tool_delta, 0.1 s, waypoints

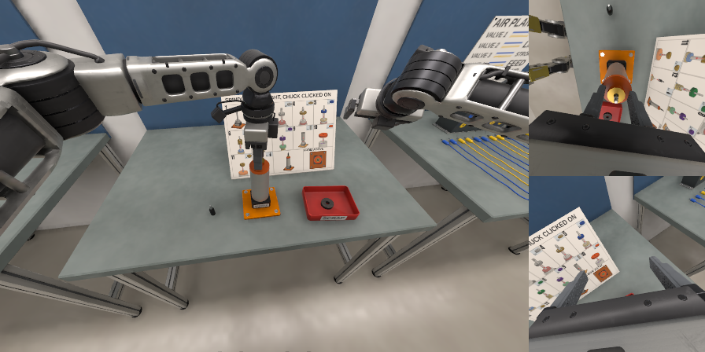R 278 224 427, 23 65 73, 95 0 -30, 110. L -14 308 361, 0 100 0, 8 0 100, 40. Base. Head 0 46. Camera 509, 0 72 70, 100 0 0

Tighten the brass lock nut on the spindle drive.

R501500500501500499501 L500500500500500481500 B500500500 E495497
